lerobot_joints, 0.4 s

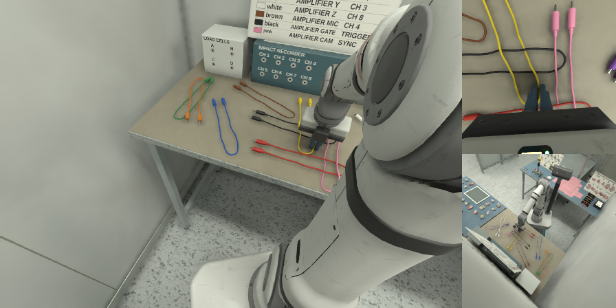R joints 28 -4 130 -2 44 8, 383 -177 14, 15 -10 -98, -57 -82 0, 5. Torso joints 307. Base. Head -10 49. Camera 0 137 475, 64 -11 -76, -17 -98 0
{"j1.pos": 28.0, "j2.pos": -4.4, "j3.pos": 130.2, "j4.pos": -1.8, "j5.pos": 43.9, "j6.pos": 8.2, "grip.pos": 4, "t1.pos": 307.3, "forward.pos": 0.0, "left.pos": 0.0, "turn_left.pos": 0.0, "pan.pos": -10.0, "tilt.pos": 49.2}

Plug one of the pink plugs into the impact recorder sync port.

{"j1.pos": 28.1, "j2.pos": -4.6, "j3.pos": 130.0, "j4.pos": -1.7, "j5.pos": 44.3, "j6.pos": 8.0, "grip.pos": 0, "t1.pos": 307.1, "forward.pos": -0.2, "left.pos": 0.0, "turn_left.pos": 0.0, "pan.pos": -10.0, "tilt.pos": 49.2}
